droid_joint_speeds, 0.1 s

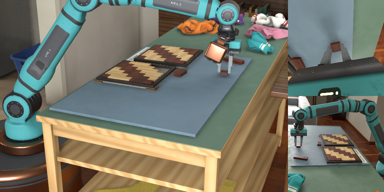R joints 2 30 70 0 80 97, 946 -34 34, 0 0 -100, 99 -16 0, 29. Camera 938 -1744 612, -17 91 -38, 98 18 -1

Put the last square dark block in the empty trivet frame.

[-0.01, -0.18, 0.13, 0.00, 0.06, 0.05, 1.00]
